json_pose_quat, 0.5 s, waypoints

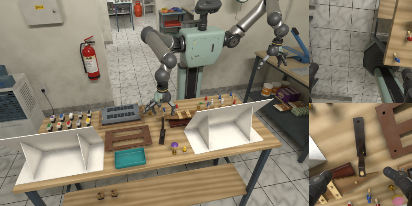R 598 -434 164, 0 0 -100, -35 -94 0, 80, tips 0 -54 145, 23 103 129, 0 44 147, -23 102 129. L 418 342 266, 0 0 -100, 0 -100 0, 126, tips 0 76 145, 23 -102 129, 0 -74 147, -23 -102 129. Base. Camera 1442 -633 850, -80 15 -58, 20 98 -3
{"right": {"position": [0.598, -0.434, 0.164], "rotation": [0.001, -0.984, 0.178, 0.002], "gripper": 0.080, "thumb": [0.000, -0.054, 0.145], "index": [0.023, 0.103, 0.129], "middle": [0.000, 0.044, 0.147], "ring": [-0.023, 0.102, 0.129]}, "left": {"position": [0.418, 0.342, 0.266], "rotation": [0.000, 1.000, 0.000, -0.001], "gripper": 0.126, "thumb": [0.000, 0.076, 0.145], "index": [0.023, -0.102, 0.129], "middle": [0.000, -0.074, 0.147], "ring": [-0.023, -0.102, 0.129]}, "base": [0.000, 0.000, 0.000]}

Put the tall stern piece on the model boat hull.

{"right": {"position": [0.596, -0.435, 0.154], "rotation": [0.001, -0.984, 0.176, 0.002], "gripper": 0.047, "thumb": [0.000, -0.039, 0.145], "middle": [0.000, 0.026, 0.147], "ring": [-0.023, 0.103, 0.129]}, "left": {"position": [0.418, 0.343, 0.266], "rotation": [0.000, 1.000, 0.000, 0.000], "index": [0.023, -0.103, 0.129], "ring": [-0.023, -0.103, 0.129]}}
